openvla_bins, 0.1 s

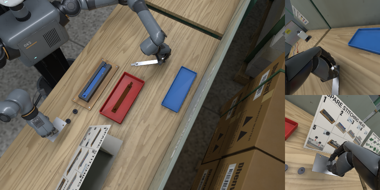R -407 158 1014, -3 37 93, 64 72 -27, 2, tips 17 32 123, 24 56 125, 6 45 63, -14 43 56. L 116 -210 1283, -4 37 93, -78 57 -26, 19, tips 17 -29 124, 25 -64 125, 6 -64 124, -13 -40 67. Base. Camera 1140, 3 -37 -93

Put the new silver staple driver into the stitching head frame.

128 128 128 128 128 128 0 128 128 128 128 128 128 128 128 128 128 128 128 128 128 129 128 128 128 22 128 128 128 128 128 128 128 128 128 128 128 128 128 128 128
